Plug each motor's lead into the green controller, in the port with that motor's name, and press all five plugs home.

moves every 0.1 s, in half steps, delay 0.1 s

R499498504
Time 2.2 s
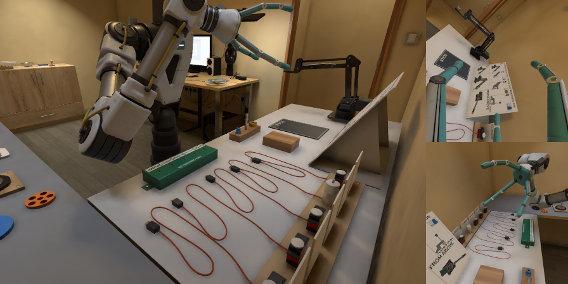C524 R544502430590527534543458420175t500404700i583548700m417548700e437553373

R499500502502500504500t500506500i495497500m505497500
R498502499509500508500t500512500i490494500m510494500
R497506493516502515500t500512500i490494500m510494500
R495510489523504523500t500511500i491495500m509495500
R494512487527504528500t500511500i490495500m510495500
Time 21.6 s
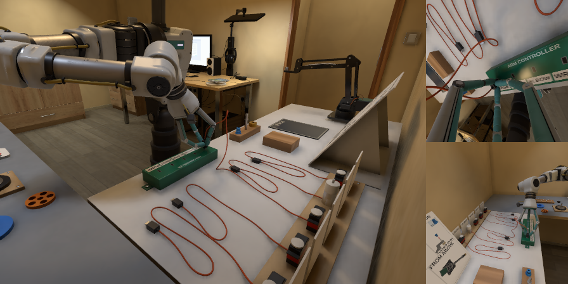C524 R491574415531587539405523523005t500488698i501500697m489508699e383507367

R501512506496500502500t498525490i492494497m527471482
R502516504t498525490i492495497
R502516504498500503500t498525490i493495498
R501516503500500500500t498525490
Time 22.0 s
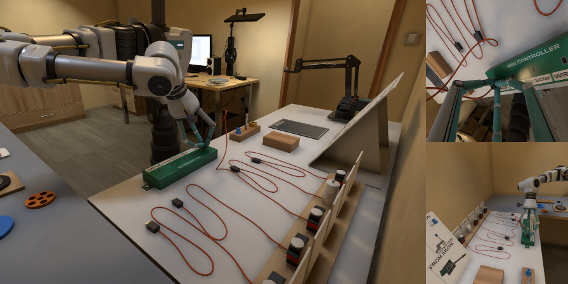C524 R491575415530587538405523522005t500488698i501500697m489507699e384507366

R499514502505500496500t498525489i494495498
R497510501506500494500t498525490
Rt498525490
Rt498525490i494496498
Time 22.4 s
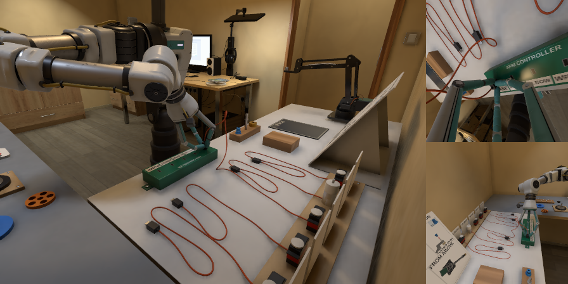C524 R491576415532586540406525523005t500488698i501500697m489507699e382507367

Rt498525490
Rt498525490
Rt498525490
R501506503500500500500t498523490m526473483
R501500503501500498500t499520492i496497499m523476486
R500494500t499518493i497498499m520478488
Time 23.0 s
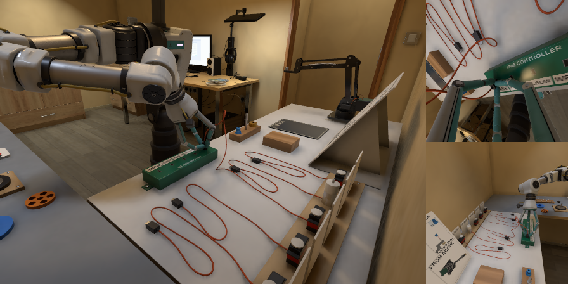C524 R491576415533585541406525523005t500488698i501500697m489507699e381507367

R500492500503500499500t499517494i498499499m518479489
Rt499516495i498499500m517480491
Rt499515495i499499500m516481491
Rt499514495m516482491
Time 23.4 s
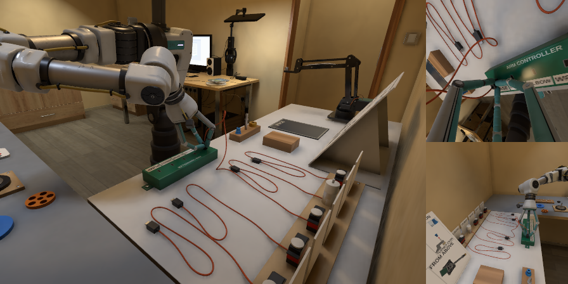C524 R491576415533585542406525523006t500488698i502500697m489508699e381507368

Rt499514495
Rt499514496m515482492
R501496503t499507498i499500500m508491496
R501498503t500500499i499500500m500499500
R497492498499504502500t500499500i501500500m499500500
R489478491498508506500t500498500i502501500m499500500
R483460479497514512500t500498500i503501500m499500499
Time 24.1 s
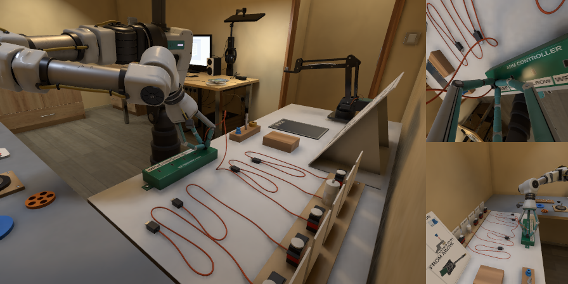C524 R491576415533585542406525524008t500486698i502501698m487509700e380507368

R476444463496520521500t500497500i503502500m498500499
R474436449496526528500t500495500i510506501m496502500
R473432439495530533500i512507501m497501500
R473436432495530533500i510506501
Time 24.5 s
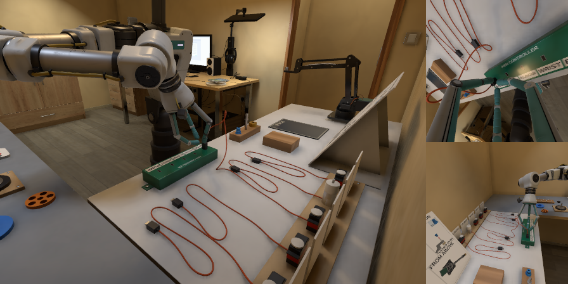C524 R487568409529588537407516533016t500483699i507504698m485510699e379505368

R477442425494530534500t500499501
R482450421494532534500
R486458419494532534500e532482485
R490466417494532534500
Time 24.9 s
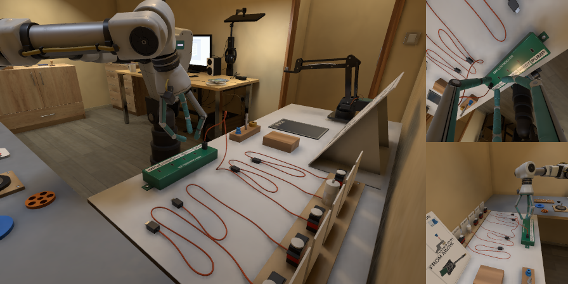C524 R483559396517594531413500549027t500480700i517509699m483510699e382502367

R491474415492532533500
R494482415492532533500
R495488413492532533500
R498496412494532534500
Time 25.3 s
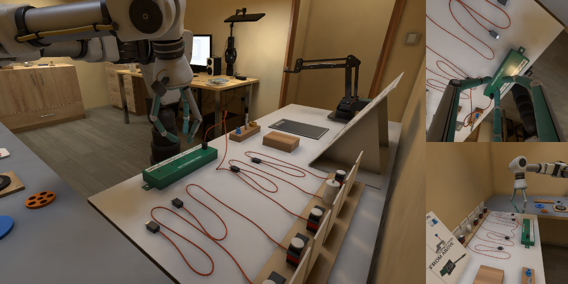C524 R480555381504597526425486565027t500480700i517509699m483510699e389500364

R501502415494532534500
R504508417492532533500
R505514420492532533500
R506520422492532533500
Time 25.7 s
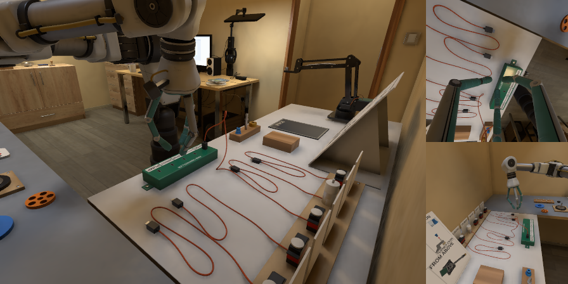C524 R479555366490597524442475578027t500480700i517509699m483510699e399498361

R506526425492532533500e571488490
R507532431491530535500e575484492
R508534433492530533500e580472495
R508540441492532533500e583474497
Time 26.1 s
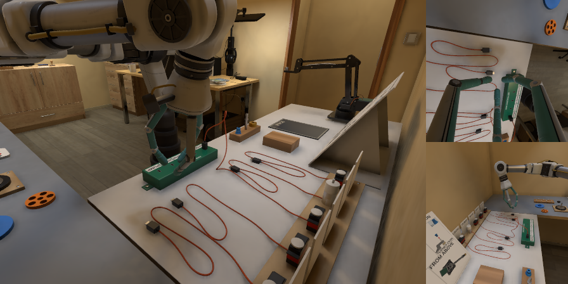C524 R479559352476594524463468587027t500480700i517509699m483510699e411497359

R507544445492532533500e585478501
R506548454491532532500e591496500
R508552459491530532500
R506554468492530531500
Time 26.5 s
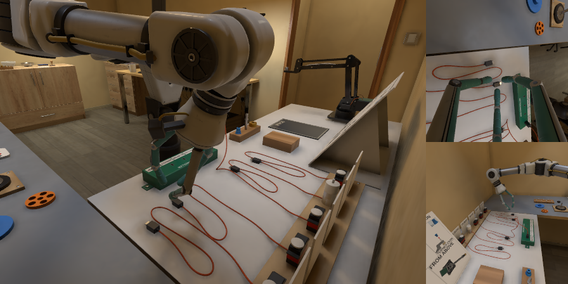C524 R479566343462588527487465593027t500480700i517509699m483510699e425493359

R506552480493528529500
R503544488494522524500
R503532495495516518500
R500522500497510512500
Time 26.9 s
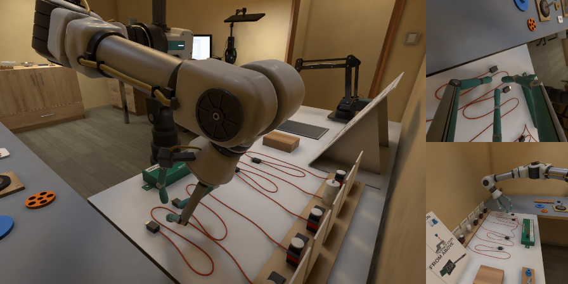C524 R480575338452582532508468594027t500480700i517509699m483510699e438498360

hold
R499504504
hold
hold
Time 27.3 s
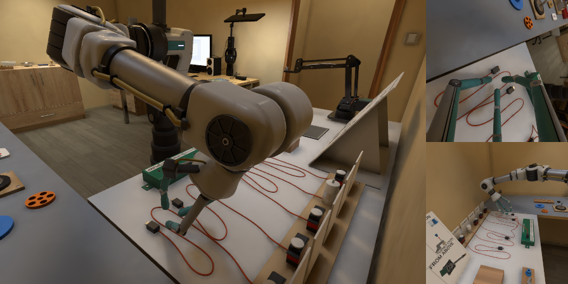C524 R480578338449580533514470594027t500480700i517509699m483510699e442500360

hold
R489498502
R477498502500502500500
R464502500500504500500
R457504500
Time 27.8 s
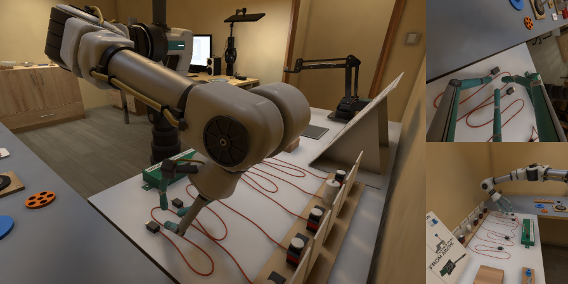C524 R479578338449580533514470594027t500480700i517509699m483510699e440500360

R454514501500506500500
R458522501498506499500
R470528502500508500500
R483528501
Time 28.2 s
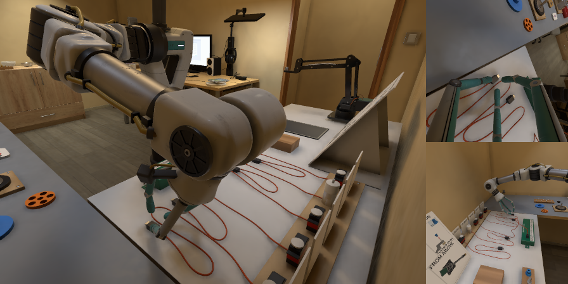C524 R472581337450580534517470594027t500480700i517509699m483510699e433500359

R493522503500504500500
R498514503
R499506504498502499500
hold
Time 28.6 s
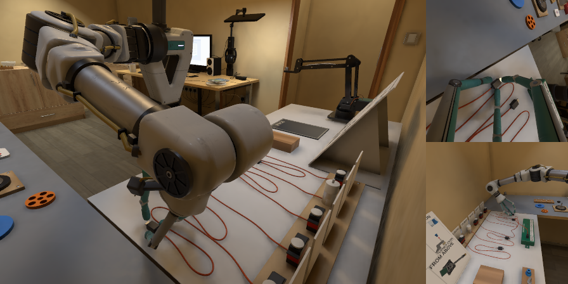C524 R470585337451580536519470593026t500481699i517509699m483511699e432502359

hold
Rm499499500
Rm499499501
Rt500498501m498498501
Rt500504500i496498500m502497500
Rm503497500
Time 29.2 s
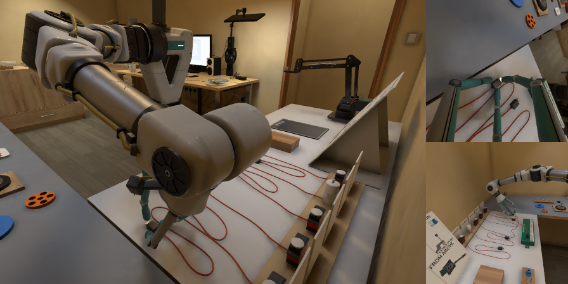C524 R470585337452580535520471593026t500481699i517509699m484511699e432502359

Rt500504500m503497500
Rt500504500i496498500m502497500
Rm502497500
Rt500498500i496498500m498499500
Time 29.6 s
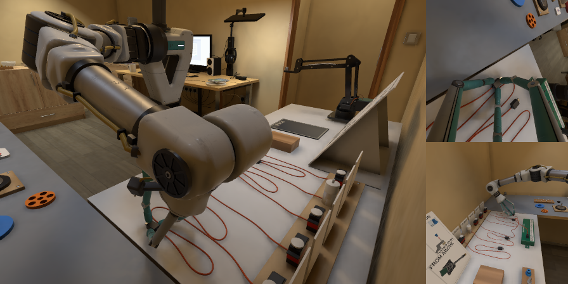C524 R470585337452580536520470593016t500487699i511507699m487510699e432503359

Ri496498500
Ri496498500
Rt500499501i499499500m499498501
R499502502500500500500t500505499i493496497m506495498
Rt500506498i492495496m507494497
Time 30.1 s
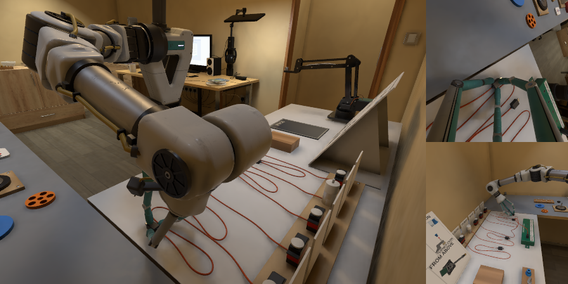C524 R470585337452580536520470593015t500485699i509505700m487509699e432503359

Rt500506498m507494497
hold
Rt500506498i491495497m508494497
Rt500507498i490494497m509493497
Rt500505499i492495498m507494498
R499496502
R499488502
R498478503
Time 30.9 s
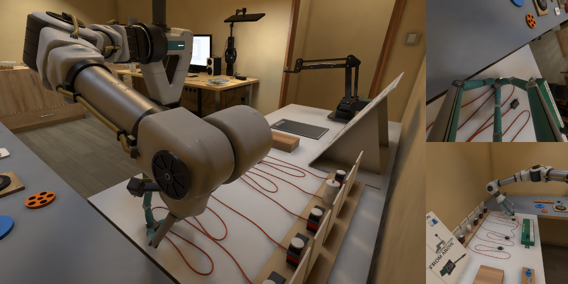C524 R470585337452580536520470593012t500487699i508505699m488509699e432503359

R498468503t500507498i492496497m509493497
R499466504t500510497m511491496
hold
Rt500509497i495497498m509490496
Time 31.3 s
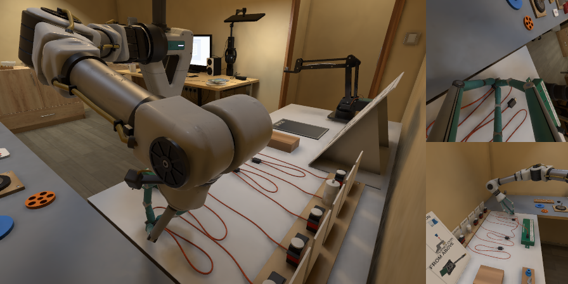C524 R470581337452580536520470593006t500488699i501501697m489510699e431501359

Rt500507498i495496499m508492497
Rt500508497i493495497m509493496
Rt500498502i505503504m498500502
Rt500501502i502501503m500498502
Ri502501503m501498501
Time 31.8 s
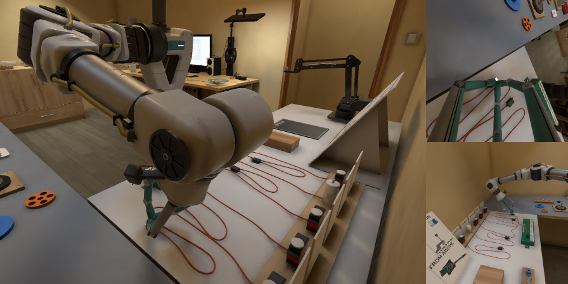C524 R470580337452580536520470593000t500491698i500500697m493506698e430500359

Rt500500499i506503501m500499500
R511492502t500494500i511506500m495503500
R525488502t500489500i514508500m491505500
R542486501m492505500
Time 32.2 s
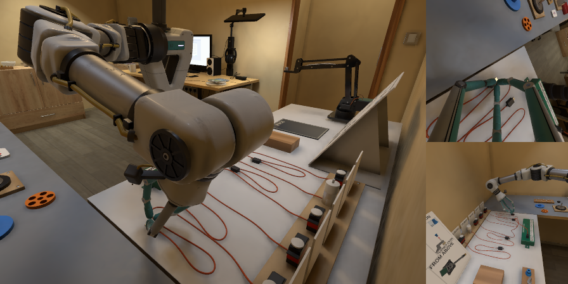C524 R470580337452580536520470593007t500489699i508504700m491505700e431500359

R552488501
R548492500
R533494500
hold
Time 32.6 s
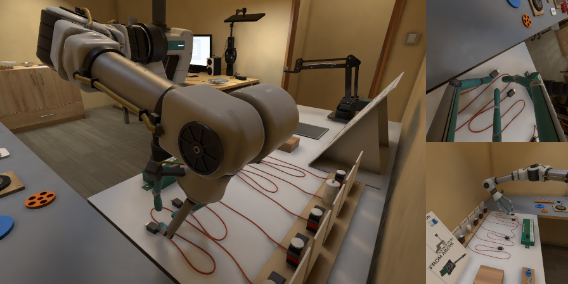C524 R477578337452580536520470593027t500480700i518510700m483510700e439501360

hold
R501498503
hold
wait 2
R489498505500498500500
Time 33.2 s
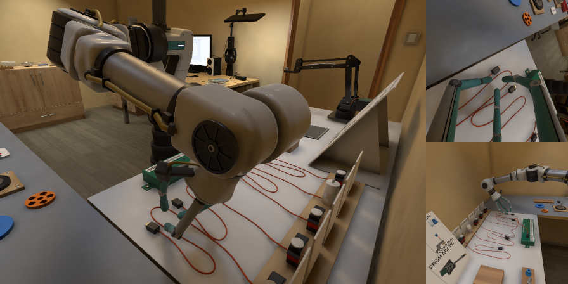C524 R480578336452580536520470593027t500480700i518510700m483510700e441501360

R480498506
R466500504500496500500
R459504504500494500500
R458512506500494500500
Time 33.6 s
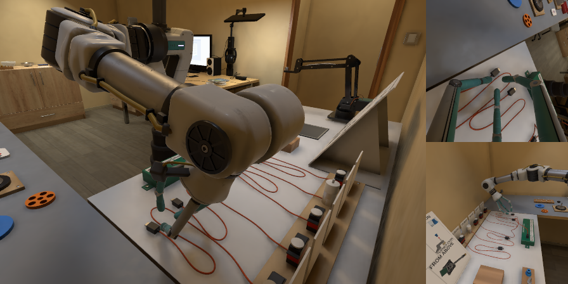C524 R477579337452580535519470594027t500480700i518510700m483510700e438501360

R463516505500492500500
R473518504
R485518505500494500500
R493514503
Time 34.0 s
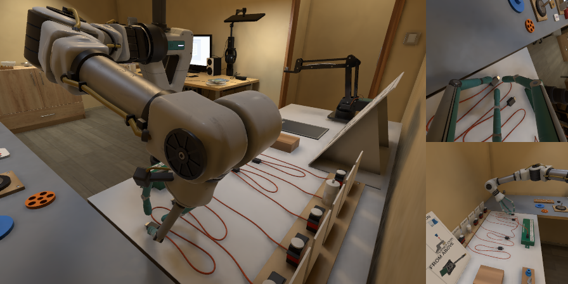C524 R471581337450580533515470594027t500480700i518510700m483510700e433501359

R496512502
R499512502
R499512504
hold
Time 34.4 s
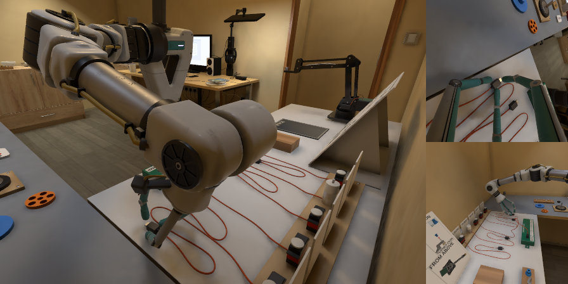C524 R470584337450580533513470594027t500480700i518510700m483510700e432502359

hold
Rm499500500
hold
Rm498500500
hold
Rt500504501i495497500m503498501
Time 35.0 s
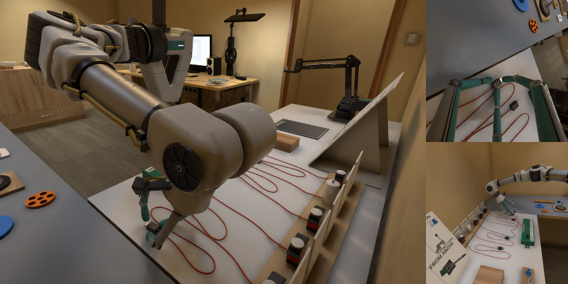C524 R470585337450580533513470594026t500481699i518510700m484510699e433502359

hold
Rt500505500i495497499m503497500
Rt500506500i495497500m504496500
Rt500501500i495497500m500498500
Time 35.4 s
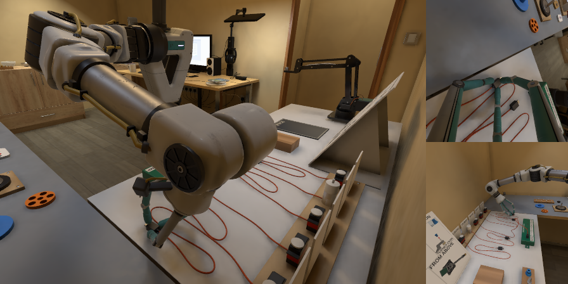C524 R470585337450580533513470594017t500486700i512507699m487509700e433502359

hold
Ri495497500
Rt500502499i498499499m501498499
Rt500507498i492496497m507494497
Rt500509497i491495496m509493497
Rm509493497
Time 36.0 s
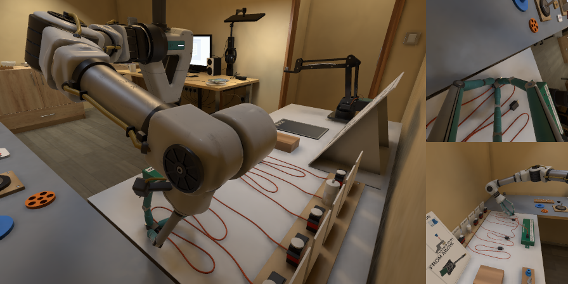C524 R470585337450580533513470594013t500487699i508505700m487509699e433503359

Rt500509497i489494496m510492496
Rt500510497i488493496m512491496
Ri487493495m513490495
Rt500512496i486492494m514490494
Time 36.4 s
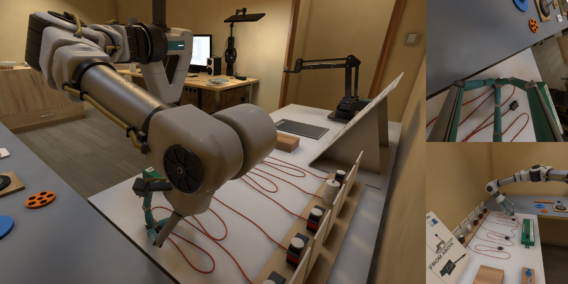C524 R470585337449580533513470594011t500488699i507504699m488509699e433503359

Rt500513495i485491493m515489493
R499496502t500514495i484491493m517488493
R501488503
R501478503
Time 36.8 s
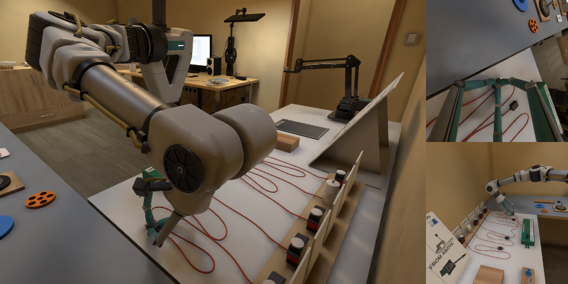C524 R470585337449580533513470594009t500489699i506503698m489510699e433503359

R501468503500500500500i488493495m516486492
R498468503i492495497m517485492
R498476503
hold
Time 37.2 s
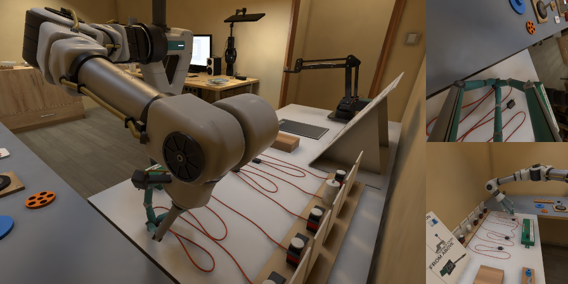C524 R470581337449580533513470594005t500489699i501501696m489510699e432501359

Ri494497498m516484492
hold
Rm515483492
R499494504t500517494i491495497m519481490
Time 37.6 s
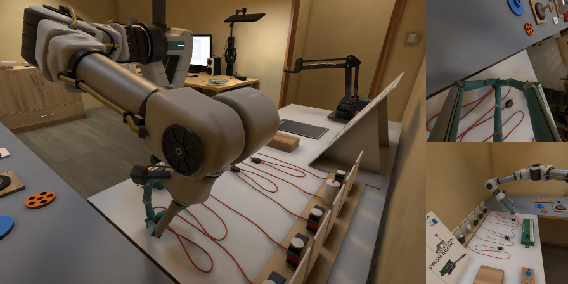C524 R470580337449580533513469594005t500489699i501501696m489510699e432500359

R501480506501494496500t500524490i482490492m527476485
R499460509502488487500t499525489i482490491m528475483
R499436516503478478500m528474483
R500420526504472472500t499524489
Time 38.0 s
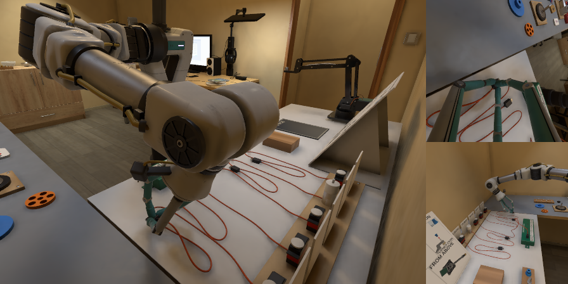C524 R470578337450581532510469594004t500490699i500500697m489509699e430499359

R502414537506468468500e433450504
R503418550506468468500t499523490m527474484e431450507
R505424561508468467500
R507430569508468467500
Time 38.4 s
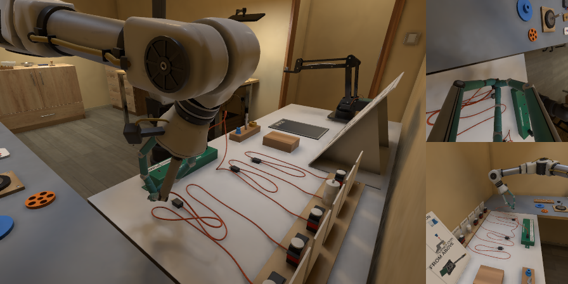C524 R471565341460588526488467594004t500490698i500500696m489509699e418491359

R508438575508468467500t499524490i484491492m527473483
R508444582508468467500
R509452588506468468500t499524490i485492493
R511458593508468467500
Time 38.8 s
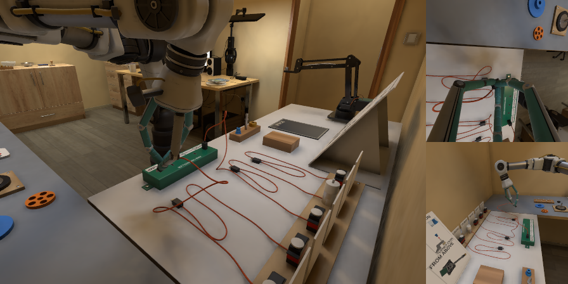C524 R473555353473594523464468588004t500490698i500500696m488509699e407488361

R511468596508466467500
R513474597508466467500t499524490i486493494m527472483
R512482599508466467500
R512488599508468467500
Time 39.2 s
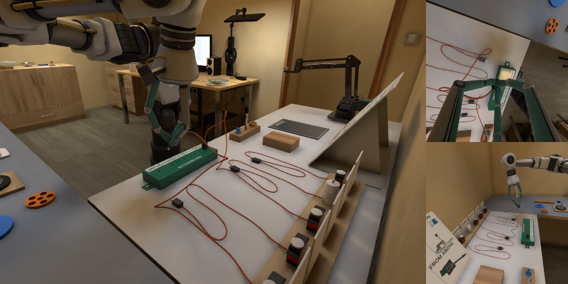C524 R476550368487597522442474578004t500490698i500500696m488509699e398489362

R513496597508468467500t499524490i487493494
R512502594508468467500t499524490i487494495
R510510590508466467500t499524490i488494495m527471483
R509518585508466467500t499524490
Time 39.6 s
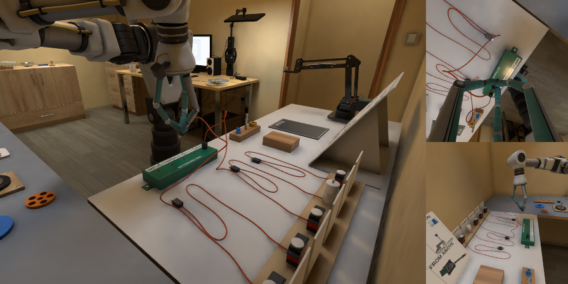C524 R479549384501597524425485564004t500490698i500500697m488509699e391492364

R509526578508466467500t499524490m527471482
R508534572508468467500t499524490i489495495
R507542562506468466500t498524490i489495496
R505548554506468466500t498524490i490495496
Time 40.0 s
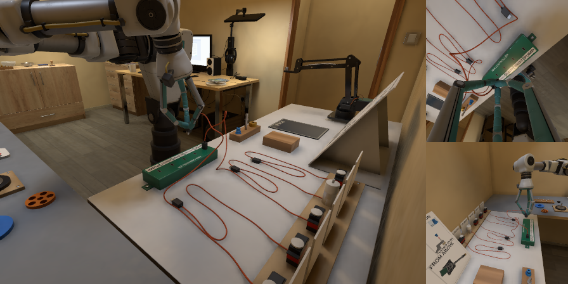C524 R482553397514595529412498548004t500490698i500500697m488509699e384496366

R503552543508468467500t498524490
R501556532506470468500t498524490m527470482
R500550519506474473500t498524490i491496497
R498542511504480479500t498524490
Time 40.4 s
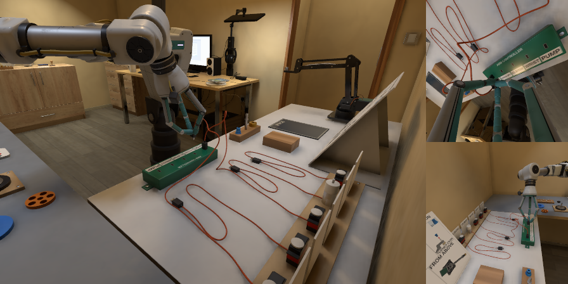C524 R483561405526590537406514531004t500490698i500500697m488509699e377501370

R499532504t498524490
R501526503t498524490
R501516503499498497500t498524490
R501508503t498524490
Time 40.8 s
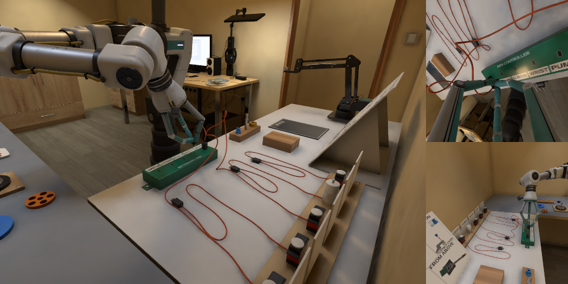C524 R484568407530586541405522523004t500490698i500501697m488509699e373503371

R501502503t498524490i492496497
Rt498524490
Rt498524490
Rt498524490
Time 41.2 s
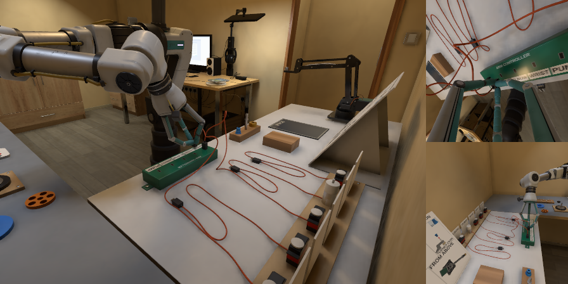C524 R484569407531586541405523522004t500490698i500501697m488509699e373503372

R499498504t498524490
Rt498524490
R501502503497500501500t498524490
R503508499491500503500t498524490
R503512499488500504500t498524490
R503514499t498524490
R502514504t498524490
